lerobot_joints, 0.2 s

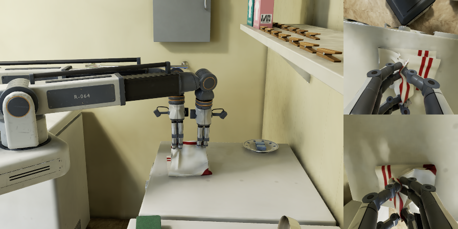R joints 23 92 163 9 -90 106, 611 -360 90, 9 14 -99, -61 -78 -17, 0, tips 0 -8 146, 12 5 147, -12 4 147. L joints -41 91 258 10 -91 -87, 540 -306 87, -10 -13 -99, 61 78 -17, 0, tips 0 10 146, 12 -4 147, -12 -4 147. Torso joints 653. Camera -296 -1256 575, 62 73 -28, 76 -65 -1
{"right_j1.pos": 22.6, "right_j2.pos": 91.9, "right_j3.pos": 162.5, "right_j4.pos": 9.5, "right_j5.pos": -90.2, "right_j6.pos": 105.6, "right_grip.pos": 0, "right_thumb_x.pos": 0.0, "right_thumb_y.pos": -8.5, "right_thumb_z.pos": 145.7, "right_index_x.pos": 11.5, "right_index_y.pos": 4.9, "right_index_z.pos": 146.5, "right_middle_x.pos": -11.5, "right_middle_y.pos": 4.2, "right_middle_z.pos": 147.0, "left_j1.pos": -40.7, "left_j2.pos": 91.4, "left_j3.pos": 258.1, "left_j4.pos": 9.7, "left_j5.pos": -90.7, "left_j6.pos": -87.1, "left_grip.pos": 0, "left_thumb_x.pos": 0.0, "left_thumb_y.pos": 9.7, "left_thumb_z.pos": 146.1, "left_index_x.pos": 11.5, "left_index_y.pos": -4.5, "left_index_z.pos": 147.5, "left_middle_x.pos": -11.5, "left_middle_y.pos": -4.3, "left_middle_z.pos": 147.1, "t1.pos": 652.5}

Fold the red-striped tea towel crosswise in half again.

{"right_j1.pos": 22.2, "right_j2.pos": 91.6, "right_j3.pos": 163.4, "right_j4.pos": 9.5, "right_j5.pos": -89.7, "right_j6.pos": 106.0, "right_grip.pos": 0, "right_thumb_x.pos": 0.0, "right_thumb_y.pos": 0.1, "right_thumb_z.pos": 142.1, "right_index_x.pos": 11.5, "right_index_y.pos": -1.7, "right_index_z.pos": 144.5, "right_middle_x.pos": -11.5, "right_middle_y.pos": -1.9, "right_middle_z.pos": 144.3, "left_j1.pos": -40.5, "left_j2.pos": 91.0, "left_j3.pos": 257.5, "left_j4.pos": 9.6, "left_j5.pos": -90.4, "left_j6.pos": -87.4, "left_grip.pos": 0, "left_thumb_x.pos": 0.0, "left_thumb_y.pos": 0.1, "left_thumb_z.pos": 142.1, "left_index_x.pos": 11.5, "left_index_y.pos": 3.6, "left_index_z.pos": 144.2, "left_middle_x.pos": -11.5, "left_middle_y.pos": 1.9, "left_middle_z.pos": 143.8, "t1.pos": 652.5}
